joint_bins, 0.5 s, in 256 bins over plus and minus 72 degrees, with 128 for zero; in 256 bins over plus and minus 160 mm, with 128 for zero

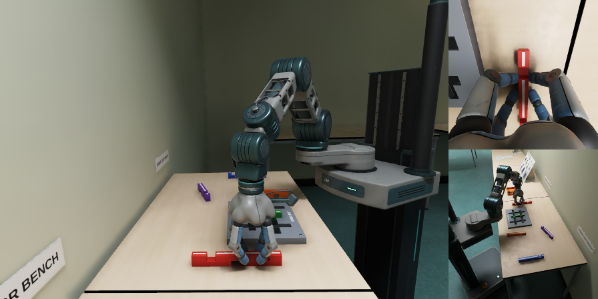R joints 18 -49 44 89 0 47 12, 601 171 31, 0 0 -100, 95 32 0, 32, tips 0 -25 158, 26 0 158, 0 26 158, -26 0 158. Torso joints 525. Base. Camera 896 685 409, -40 -89 -20, -91 41 -3

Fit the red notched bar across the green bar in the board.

128 128 128 128 128 128 128 20 128 140 122 112 128 119 128 111 119 144 128 119 128 128 128 128
